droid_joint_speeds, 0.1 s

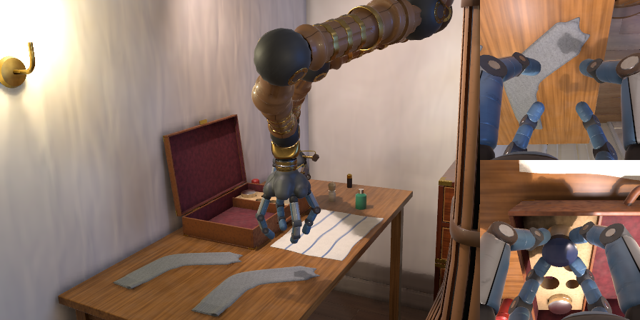R joints -48 77 126 102 114 59 78, 579 -241 863, 1 0 -100, 80 60 1, 45, tips 0 -32 179, 31 0 179, 0 33 178, -33 0 178. L joints 66 85 -135 131 53 -62 112, 406 302 929, 0 0 -100, -82 -58 0, 80, tips 0 50 179, 49 0 179, 0 -49 179, -49 0 179. Torso joints 523. Base. Camera -35 1590 1484, 40 -88 -25, -92 -40 -5

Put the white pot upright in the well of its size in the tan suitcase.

[0.03, -0.08, 0.06, -0.12, 0.04, -0.07, 0.02, 0.84, 0.000, 0.000, 0.000, 0.000, 0.000, 0.000, 0.000, 0.000, 0.000, 0.000, 0.000, 0.000, 0.00, 0.00, 0.00, 0.00, 0.00, 0.00, 0.00, 0.59, 0.000, 0.000, 0.000, 0.000, 0.000, 0.000, 0.000, 0.000, 0.000, 0.000, 0.000, 0.000, 0.001, 0.000, 0.000, 0.00]
